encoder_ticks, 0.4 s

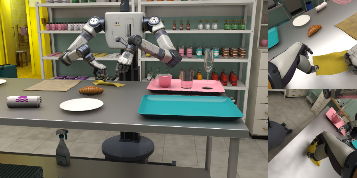R joints 32 34 -41 106 77 -84 -51, 433 -92 918, 0 0 -100, -17 99 0, 19, tips 15 23 125, 15 70 126, 6 43 74, -10 40 66, -21 39 60. L joints 41 28 -43 110 42 -84 53, 530 51 987, -18 -32 -93, -98 14 14, 32, tips 15 -14 124, 15 -79 125, 6 -44 74, -10 -40 66, -22 -39 60. Torso joints 771. Base. Camera 2134 417 1288, -96 -16 -24, -17 99 -1
2416,2432,1578,3260,2922,1094,1466,19,15,23,125,15,70,126,6,43,74,-10,40,66,-21,39,60,2509,2362,1555,3295,2525,1097,2649,32,15,-14,124,15,-79,125,6,-44,74,-10,-40,66,-22,-39,60,771,0,0,2048

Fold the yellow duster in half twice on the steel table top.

2412,2431,1575,3253,2918,1099,1458,19,15,22,125,15,70,126,6,43,74,-10,40,65,-21,39,59,2509,2362,1555,3294,2526,1098,2648,33,15,-14,125,16,-80,126,6,-44,74,-10,-41,66,-22,-39,60,771,0,0,2048
